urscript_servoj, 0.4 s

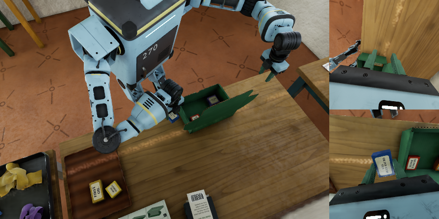R joints 75 41 -82 131 67 -96 98, 303 -141 124, 0 0 -100, 17 99 0, 46. L joints 91 41 -72 86 81 -99 -71, 531 266 228, 0 0 -100, 91 -41 0, 40. Torso joints 495. Base. Camera 605 -477 999, -35 33 -88, 74 68 -3
servoj([1.3095, 0.7078, -1.4360, 2.2903, 1.1717, -1.6711, 1.7059]) # right
rq_move(149) # right
servoj([1.5953, 0.7232, -1.2653, 1.5052, 1.4075, -1.7300, -1.2471]) # left
rq_move(163) # left
set_torso([0.495])
set_base([0.000, 0.000, 0.0000])

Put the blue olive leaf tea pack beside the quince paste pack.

servoj([1.2998, 0.3634, -1.4451, 2.0314, 1.1280, -1.7116, 1.9790]) # right
rq_move(171) # right
servoj([1.5979, 0.7239, -1.2638, 1.5087, 1.4080, -1.7315, -1.2445]) # left
set_base([0.000, 0.000, -0.0001])
